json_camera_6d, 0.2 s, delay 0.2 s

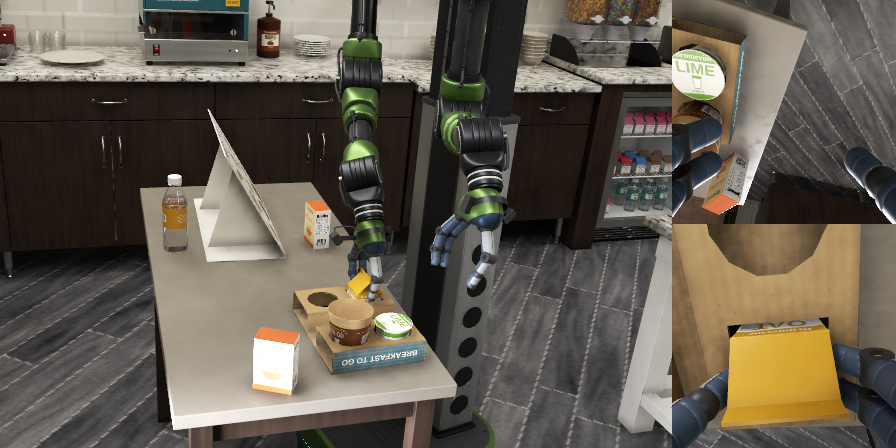R 62 131 1639, -7 92 38, -34 -38 86, 51, tips 0 -34 145, 12 34 146, -12 34 146. L 213 79 1367, -33 92 22, 47 37 -80, 76, tips 0 47 145, 12 -46 147, -12 -46 147. Base. Camera 811, 6 -92 -38
{"right": {"position": [0.062, 0.131, 1.639], "rotation": [-0.938, 0.072, -0.338, -0.339, -0.384, 0.859], "gripper": 0.051, "thumb": [0.000, -0.034, 0.145], "index": [0.012, 0.034, 0.146], "middle": [-0.012, 0.034, 0.146]}, "left": {"position": [0.213, 0.079, 1.367], "rotation": [0.816, 0.161, 0.556, 0.474, 0.366, -0.801], "gripper": 0.076, "thumb": [0.000, 0.047, 0.145], "index": [0.012, -0.046, 0.147], "middle": [-0.012, -0.046, 0.147]}, "base": [0.000, 0.000, 0.000]}

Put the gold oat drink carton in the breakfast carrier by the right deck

{"right": {"position": [0.062, 0.131, 1.638], "rotation": [-0.938, 0.072, -0.339, -0.340, -0.383, 0.859], "gripper": 0.059, "thumb": [0.000, -0.039, 0.145], "index": [0.012, 0.038, 0.147], "middle": [-0.012, 0.038, 0.147]}, "left": {"position": [0.213, 0.079, 1.367], "rotation": [0.816, 0.161, 0.555, 0.474, 0.365, -0.801], "gripper": 0.076, "thumb": [0.000, 0.047, 0.145], "index": [0.012, -0.046, 0.147], "middle": [-0.012, -0.046, 0.147]}, "base": [0.000, 0.000, 0.000]}
